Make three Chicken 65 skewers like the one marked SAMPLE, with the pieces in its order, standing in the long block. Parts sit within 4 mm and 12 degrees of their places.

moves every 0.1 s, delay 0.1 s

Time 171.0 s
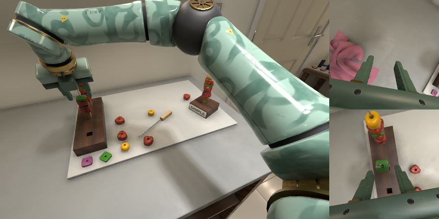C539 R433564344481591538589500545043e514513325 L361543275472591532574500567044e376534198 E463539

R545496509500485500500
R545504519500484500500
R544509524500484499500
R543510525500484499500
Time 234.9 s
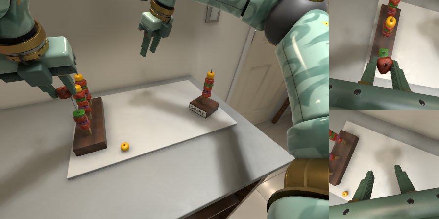C539 R483542382464591523554500584044e562510332 L438548323484591539593500536029e407531250 E463539

L495502515e510509508
L496503510
L498504505
L500506501
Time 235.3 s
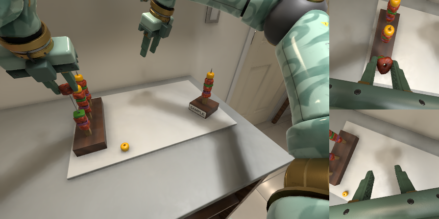C539 R483543382464591523554500584044e562511332 L436550329485591539593500536029e410534253 E463539

L501508500
L500511500
L500517499
L500522499
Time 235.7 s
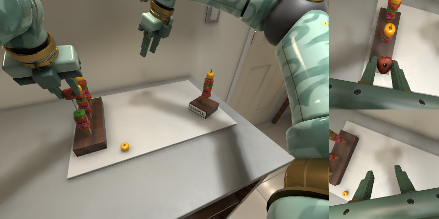C539 R483543382464591523554500584044e562511332 L436554329485591539593500536029e410537254 E463539

L500525500
L500524500
L500516499
L500508499500500500515
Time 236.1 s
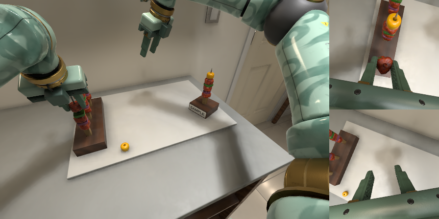C539 R483543382464591523554500584044e562511332 L436565329485591539593500536029e409545253 E463539

hold
L501500499
hold
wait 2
L504490492
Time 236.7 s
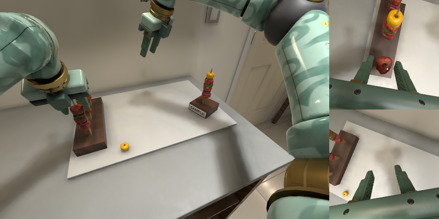C539 R483543382464591523554500584044e562511332 L436566329484591539593500536044e408546253 E463539

L510482484
L522484479
L532494478500499500500
L536511486
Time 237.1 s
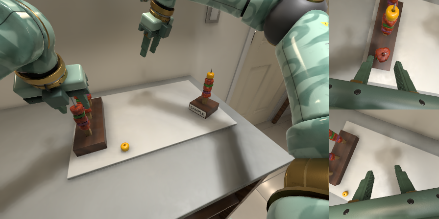C539 R483543382464591523554500584044e562511332 L441561323484590540593500536044e407541252 E463539

L536527495e515514511
L533535500
L531537502
L527536501
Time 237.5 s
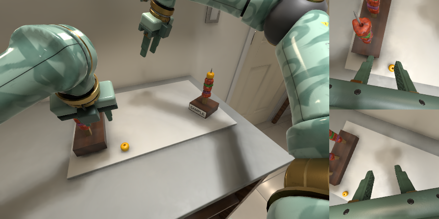C539 R483543382464591523554500584044e562511331 L456570320484591539593500537044e412544255 E463539

L522532501
L514526501
L507519500
L503509499
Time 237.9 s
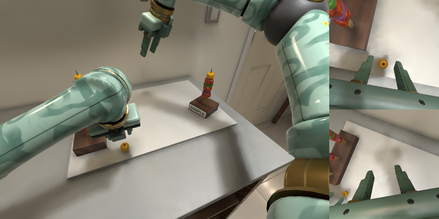C539 R483543382464591523554500584044e562511332 L465585321484591539593500537044e418553258 E463539

hold
hold
hold
L501505499
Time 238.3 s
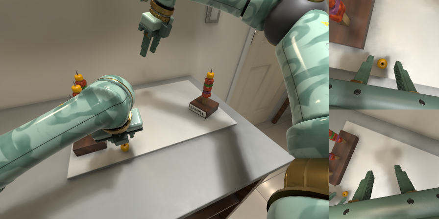C539 R483543382464591523554500584044e562511332 L466587321484591539593500537044e418555258 E463539

L501512499e502512499
L500516499e502516498
L500517499
L500516499
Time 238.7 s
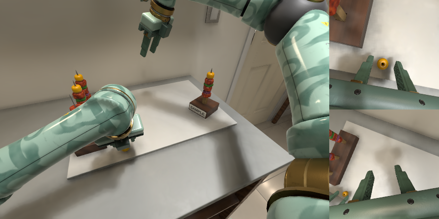C539 R483543382464591523554500584044e562511332 L467593321484591539593500537044e419559257 E463539

L501513499
L501509499
L500504499
L500501499
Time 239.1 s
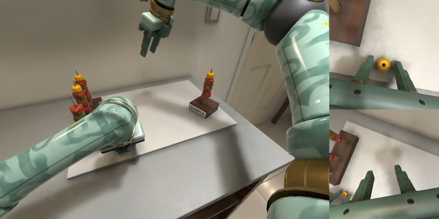C539 R483543382464591523554500584044e562511332 L467598320484591539593500537044e419563256 E463539

L500500500
L500500500500499500479
hold
L500499499500500500500
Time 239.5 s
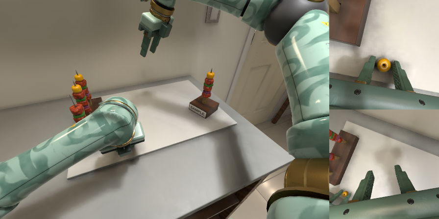C539 R483543382464591523554500584044e562511332 L467598320484591539593500538026e419564256 E463539

hold
L500498500
L499492500
L497484499
L492475500
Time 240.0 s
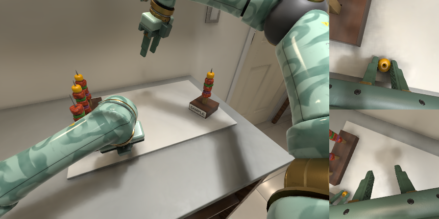C539 R483543382464591523554500584044e562511332 L466597320484591539593500538025e419563256 E463539

L486466501
L481460501
L478458501
L476458501e488476495
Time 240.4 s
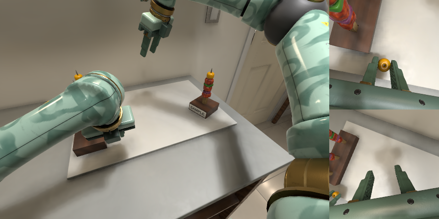C539 R483543382464591523554500584044e562511332 L460583321484591539593500537025e415553256 E463539

L474457502500501500500
L474457502
L474458502
L476462501
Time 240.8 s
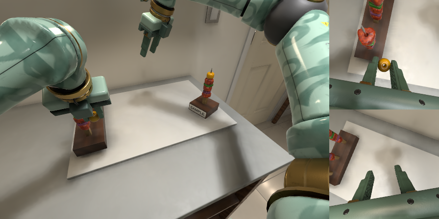C539 R483543382464591523554500584044e562511332 L449565322485591539593500537025e410542254 E463539

L478466501
L483475501
L489483501
L495491500
